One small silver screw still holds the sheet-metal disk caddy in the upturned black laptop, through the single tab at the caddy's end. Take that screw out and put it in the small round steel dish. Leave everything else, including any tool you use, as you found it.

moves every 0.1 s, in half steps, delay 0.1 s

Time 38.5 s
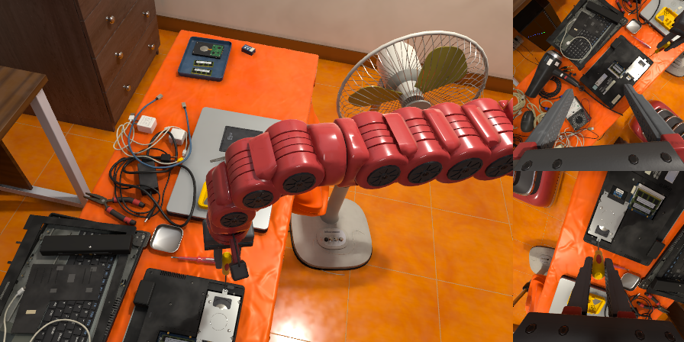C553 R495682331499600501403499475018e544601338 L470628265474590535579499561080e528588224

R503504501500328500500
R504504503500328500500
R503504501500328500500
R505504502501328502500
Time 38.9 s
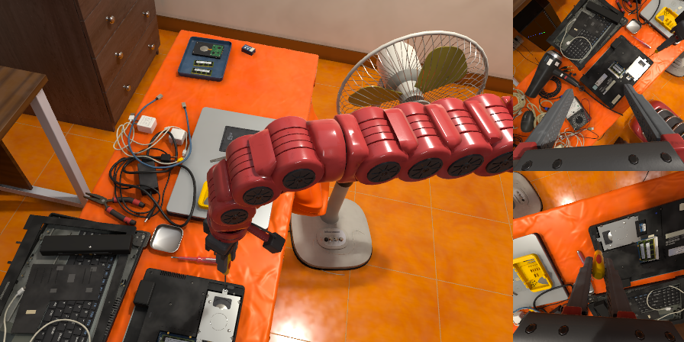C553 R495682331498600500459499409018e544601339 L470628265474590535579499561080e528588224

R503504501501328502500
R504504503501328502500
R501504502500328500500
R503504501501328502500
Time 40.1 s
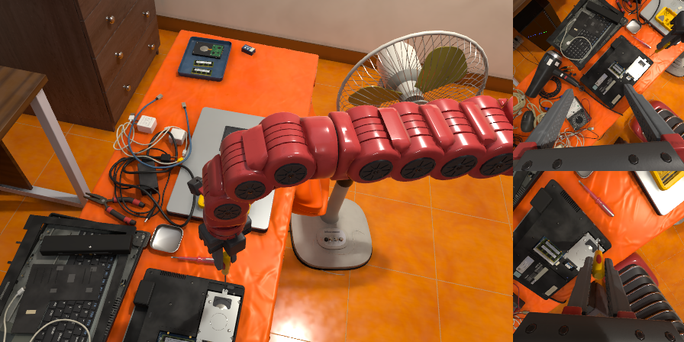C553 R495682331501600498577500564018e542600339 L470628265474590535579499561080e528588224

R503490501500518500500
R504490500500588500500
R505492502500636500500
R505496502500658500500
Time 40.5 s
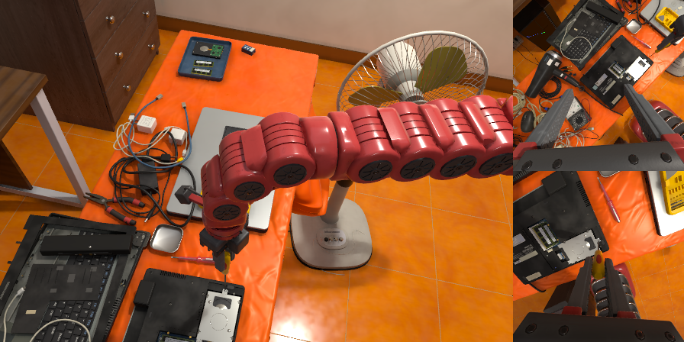C553 R495681331501600499568500573018e542600339 L469628265474590535579499561080e529588224

R503498501500666500500
R504498500500670500500
R504498498500670500500
R504496500500670500500e505516502
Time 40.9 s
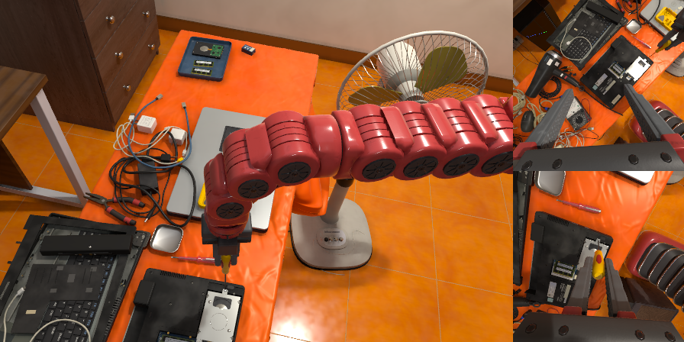C553 R495681331500600498600500498018e543600340 L469628265474590535579499562080e529588224

R507496501498670501500
R504496500498670501500
R504498500498670501500
R501498497499670498500
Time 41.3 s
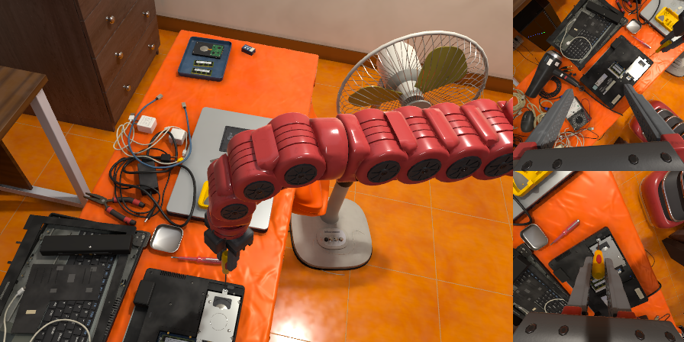C553 R495681331498600499561500420018e545602340 L469628265474590535579499561080e529588224

R501500497499670498500
R500498500499672498500
R504500498500672500500e497538474
R504498498500672500500e495520482
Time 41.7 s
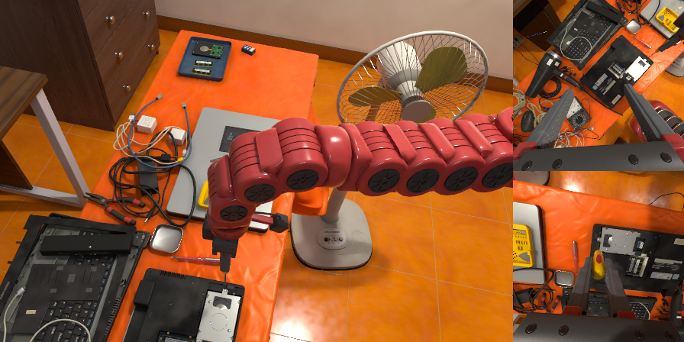C553 R495681331498600500476499403018e546607338 L469628265474590535579499561080e529588224

R506500499500670500500e492498498
R502498499500670500500e487482505
R500498500500670500500e483480507
R498498501499670498500e481478506
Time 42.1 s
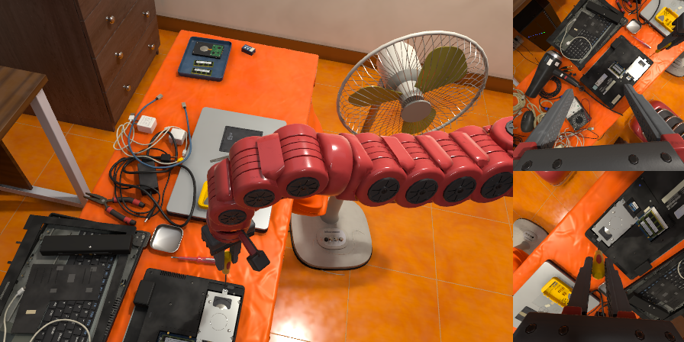C553 R495681331499600501409500458018e545609336 L470628265474590535579499561080e529588224

R500496500500670500500e482482505
R500496500500662500500e487494500
R502496499500622500500
hold
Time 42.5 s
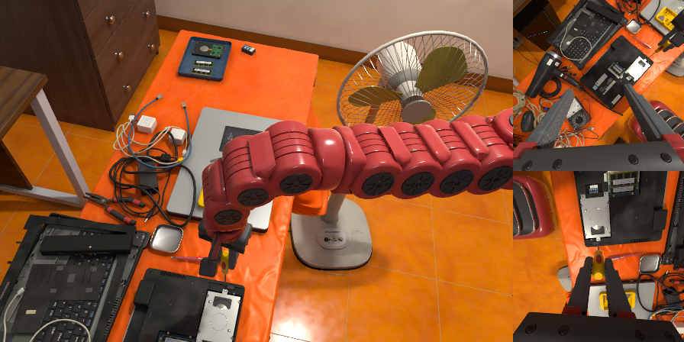C553 R495681331501600501410500544018e543606337 L469628265474590535579499561080e529588224

hold
R503498501500510500500
hold
hold
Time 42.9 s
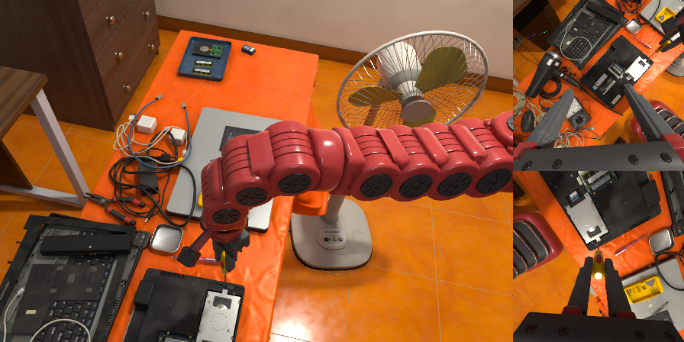C553 R495681331501600501428500570018e543607336 L469628265474590535579499561080e529588224

R503504501
R503510501500492500500
R504512500501450502500
R506506499501402502500
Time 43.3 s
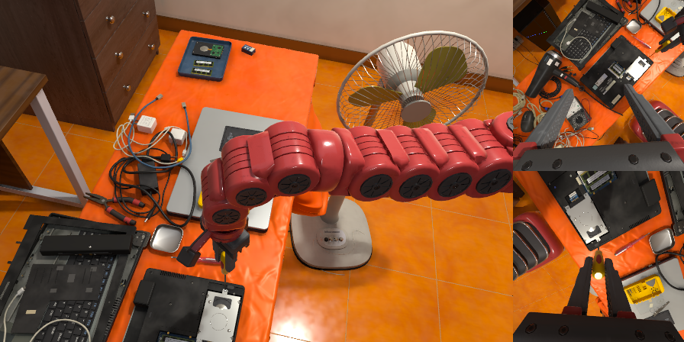C553 R495682331501600501428500570018e543607336 L470628265474590535579499561080e529588224

R508504502499360503500
R505504502500340500500
R503504505499332498500
R501504502501330497500
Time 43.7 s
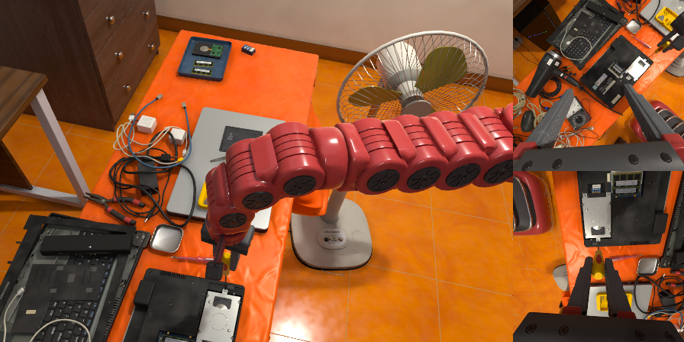C553 R495682331499600502402499519018e544603338 L470628265473590535579499562080e528588224

R503504501502328499500
R502504504500328500500
R506504503501328502500
R506504503501328502500
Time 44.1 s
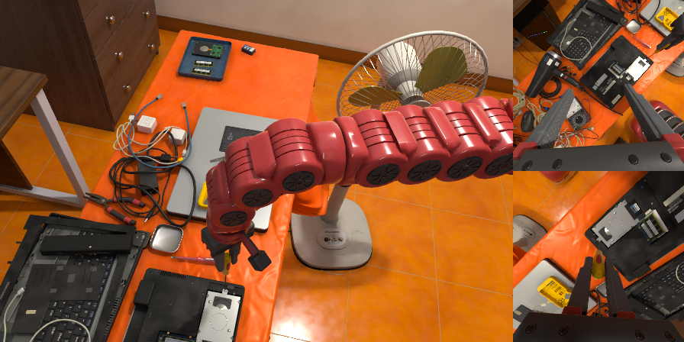C553 R495682331499600501423500436018e544601339 L470628265474590535579499561080e528588224

R504504503501328502500
R502504504501328502500
R503504501503328501500
R500504500503328501500
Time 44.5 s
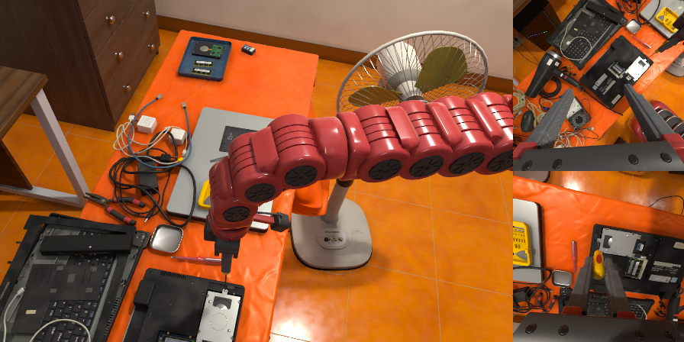C553 R495682331498600499502499400018e545601340 L470628265474590535579499561080e528588224

R501504502501328502500
R499504503500328500500
R502504499501328502500
R502504499501328502500
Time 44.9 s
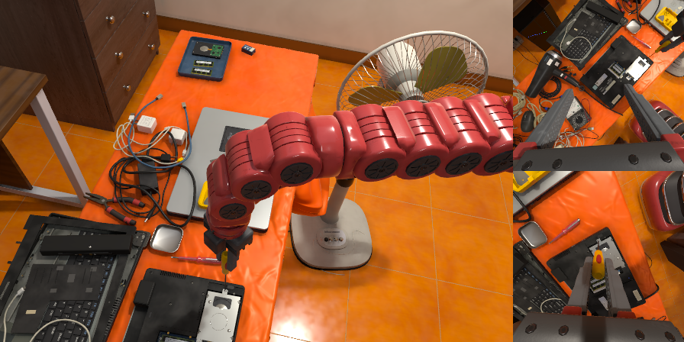C553 R495682332499600498579499439018e544601340 L470628265474590535579499561080e528588224

R501504497501328502500
R502504499501328502500
R504504498501328502500
R504502500499336503500
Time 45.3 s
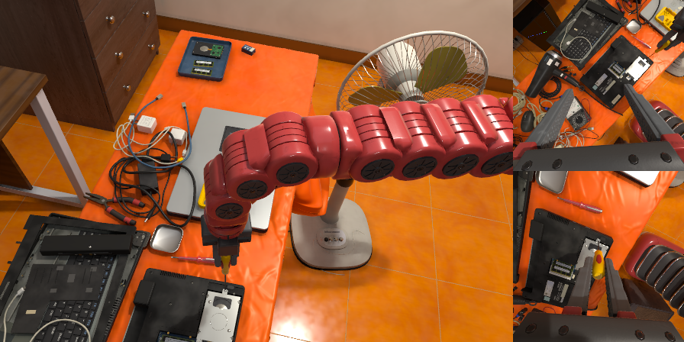C553 R495682332501600498597500524018e542600340 L470628265474590535579499562080e528588224

R503498501498378501500
R502492499500436500500
R504490500500518500500
R504490500500588500500
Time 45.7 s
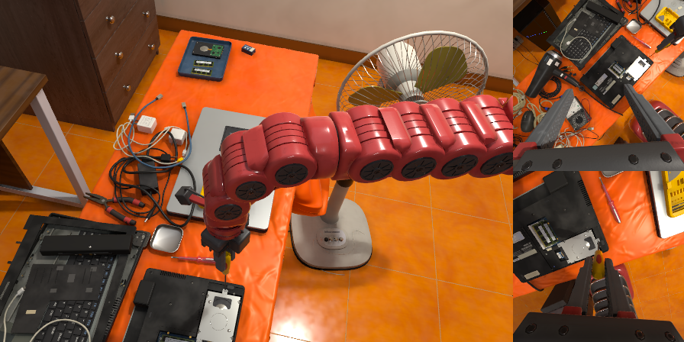C553 R495682331501600498558501582018e542600339 L469628265474590535579499561080e528588224

R504494503499636498500
R503496501499658498500
R503498501499666498500
R504498500500668500500
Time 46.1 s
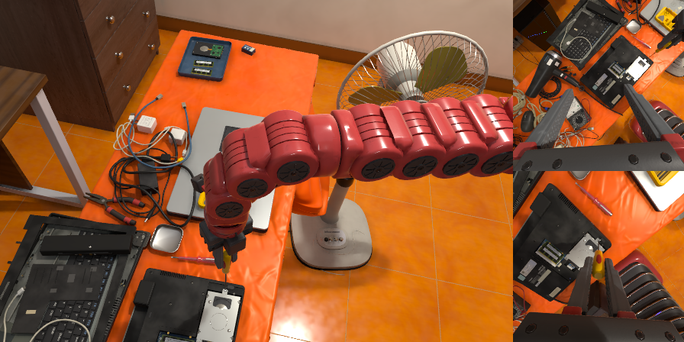C553 R495681332501600498591500540018e543600340 L470628265474590535579499562080e529588224

R504496500500670500500
R506496499500670500500
R503496501499670498500e505518497 Le496502500
R502498499499670498500
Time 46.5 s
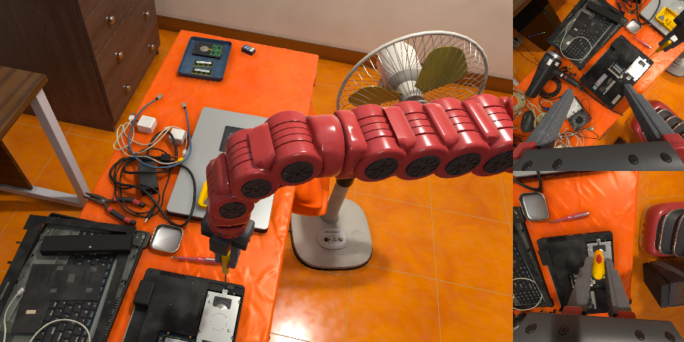C553 R495681331499600498589500455018e544601340 L470628265474590535579499561080e529588224

R504498498500670500500
R504500498500670500500
R505498497500672500500
R503498496500672500500
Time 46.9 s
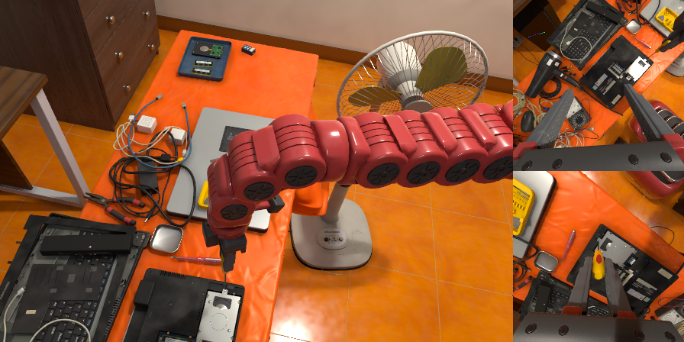C553 R495681331498600499521500402018e545604339 L469628265474590535579499561080e528588224

R500498500499672498500
R500500500499670498500e492524481
R501500502499670498500e491498496
R505500502500670500500e489484506
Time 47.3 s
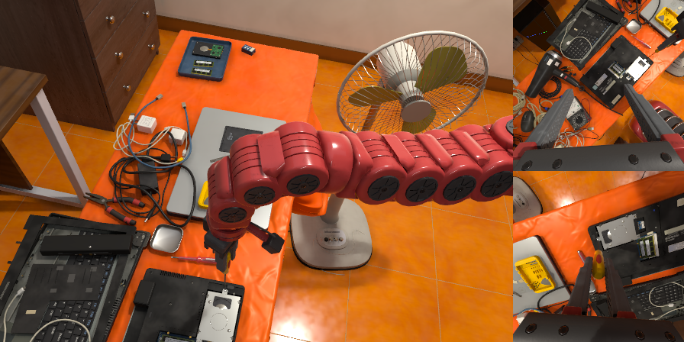C553 R495681331499600500436499423018e546609336 L470628265474590535579499561080e528588224

R503498501500670500500e489476508
R502496499500670500500e488486502
R501496502500670500500e484482509
R500496500500662500500
